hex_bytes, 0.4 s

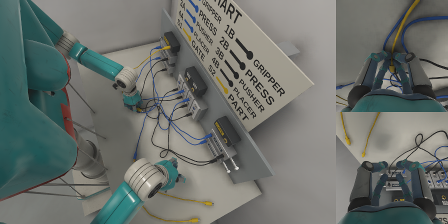R 68 604 86, 40 90 18, 29 -31 91, 30, tips 0 -22 123, 22 0 123, 0 22 123, -22 0 123. L -103 751 423, 6 100 -3, -26 4 96, 11, tips 0 11 123, 11 0 123, 0 -13 123, -12 0 124. Base. Camera 764, 8 88 47, 100 -9 0

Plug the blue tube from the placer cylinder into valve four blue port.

800800800800800800C278008008008008008008008008008008008007FC7FA7FD800800800F7F8007B37FE7B68007FC8007CE8057E6800803800800800
